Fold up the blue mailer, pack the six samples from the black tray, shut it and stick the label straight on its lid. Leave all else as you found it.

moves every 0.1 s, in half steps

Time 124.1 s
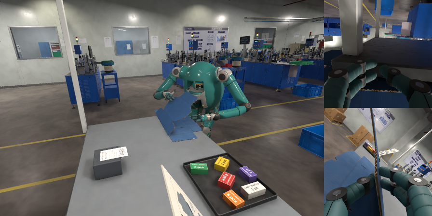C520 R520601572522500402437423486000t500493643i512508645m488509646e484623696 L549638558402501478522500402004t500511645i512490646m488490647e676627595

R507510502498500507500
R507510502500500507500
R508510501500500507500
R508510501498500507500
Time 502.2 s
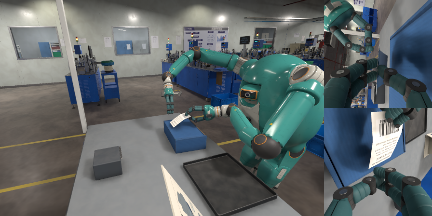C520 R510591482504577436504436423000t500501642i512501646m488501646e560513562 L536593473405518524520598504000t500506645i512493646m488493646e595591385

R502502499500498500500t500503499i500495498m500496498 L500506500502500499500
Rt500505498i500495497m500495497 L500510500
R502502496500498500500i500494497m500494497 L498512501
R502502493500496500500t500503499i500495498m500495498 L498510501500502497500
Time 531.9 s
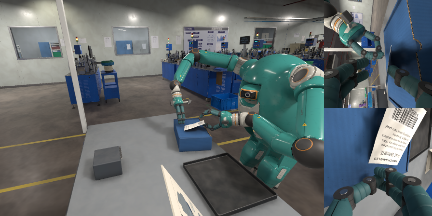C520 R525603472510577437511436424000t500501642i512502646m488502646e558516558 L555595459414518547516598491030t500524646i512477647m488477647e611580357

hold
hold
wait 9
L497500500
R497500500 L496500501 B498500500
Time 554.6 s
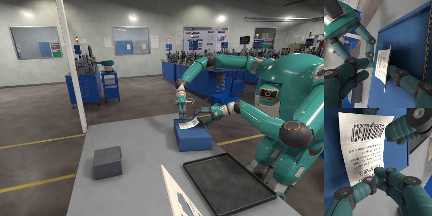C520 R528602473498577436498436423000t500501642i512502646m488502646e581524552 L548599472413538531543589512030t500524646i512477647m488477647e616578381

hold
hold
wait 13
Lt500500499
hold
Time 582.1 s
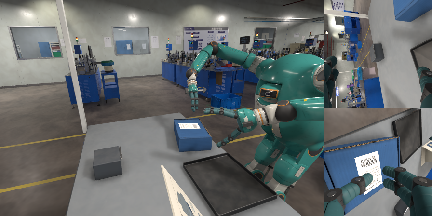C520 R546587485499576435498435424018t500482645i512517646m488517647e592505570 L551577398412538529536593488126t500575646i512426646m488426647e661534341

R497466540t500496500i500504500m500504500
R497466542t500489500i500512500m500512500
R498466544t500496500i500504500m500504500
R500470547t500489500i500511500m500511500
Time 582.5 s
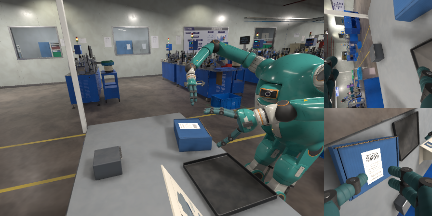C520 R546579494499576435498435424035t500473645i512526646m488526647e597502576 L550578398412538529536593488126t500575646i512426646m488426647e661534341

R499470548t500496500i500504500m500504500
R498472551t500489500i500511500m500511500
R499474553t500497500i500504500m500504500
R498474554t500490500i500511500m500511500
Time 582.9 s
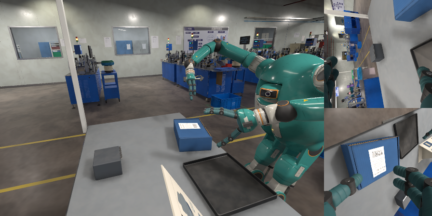C520 R545573505499576435498435424052t500465645i512534646m488534647e603500583 L550578398412538529536593488126t500575646i512426646m488426647e661534341

R498478554t500497500i500504500m500504500
R498484544t500489500i500511500m500511500
R498490531t500483500i500516500m500516500
R499496516t500477500i500523500m500523500
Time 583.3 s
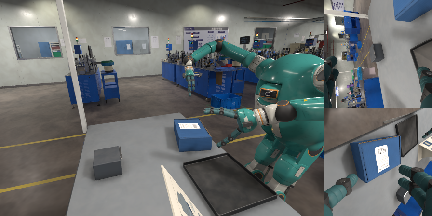C520 R545569515499576435498435424073t500454646i512545647m488545647e607501588 L551578398412538529536593488126t500575646i512426646m488426647e661534341

Rt500473500i500526500m500524500
Rt500479500i500518500m500518500
Rt500487500i500511500m500511500
R500500500i500506499m500507499
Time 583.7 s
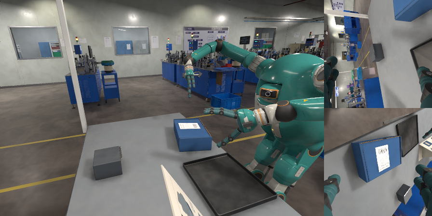C520 R545569515499576435498435424126t500426646i512570647m488570647e607501589 L550578398412538529536593488126t500575646i512426646m488426647e661534341

Rt500498500i500504500
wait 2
Rm500501500
hold
Rt500501500
R498502501
hold
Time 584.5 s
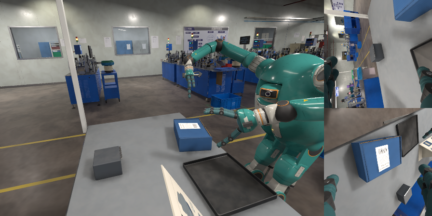C520 R545569515499576435498435424126t500425646i512574647m488574646e607501589 L550578398412538529536593488126t500575646i512426646m488426647e661534341

hold
hold
hold
hold
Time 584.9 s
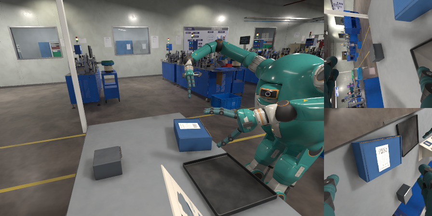C520 R545569516499576435498435424126t500425646i512574647m488574646e607501589 L550578398412538529536593488126t500575646i512426646m488426647e661534341

hold
hold
hold
hold
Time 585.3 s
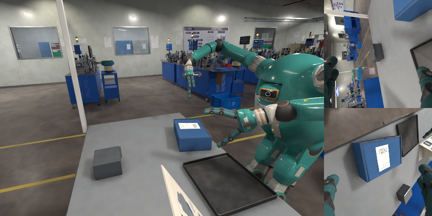C520 R545569515499576435498435424126t500425646i512574647m488574646e607501589 L550578398412538529536593488126t500575646i512426646m488426647e661534341

done
